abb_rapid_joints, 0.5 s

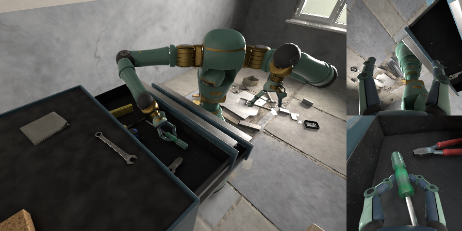R joints 112 85 -121 119 -65 16 -126, 428 -218 883, 63 61 -48, 69 -72 0, 15, tips 0 -16 96, 0 10 95. L joints 103 36 -66 106 -78 115 -17, 379 101 1009, 0 0 -100, 0 -100 0, 83, tips 0 50 96, 0 -49 97. Torso joints 275. Camera 878 -199 1391, -75 -2 -66, -3 100 0
T_ROB_R: MoveAbsJ [112.0,84.9,-121.1,118.7,-65.2,15.9,-125.5], vmax, fine, tool0;
T_ROB_R: g_MoveTo 15.1;
T_ROB_R: Set_thumb [0.0,-16.3,95.6];
T_ROB_R: Set_index [0.0,9.7,95.5];
T_ROB_L: MoveAbsJ [103.2,36.4,-66.0,105.5,-77.5,114.8,-17.2], vmax, fine, tool0;
T_ROB_L: g_MoveTo 83.2;
T_ROB_L: Set_thumb [0.0,49.7,96.4];
T_ROB_L: Set_index [0.0,-49.3,96.7];
Set_torso [275.2];

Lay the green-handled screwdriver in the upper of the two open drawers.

T_ROB_R: MoveAbsJ [109.3,84.2,-121.2,118.0,-63.0,13.7,-129.4], vmax, fine, tool0;
T_ROB_R: g_MoveTo 0.0;
T_ROB_R: Set_thumb [0.0,3.4,86.7];
T_ROB_R: Set_index [0.0,-13.9,82.0];
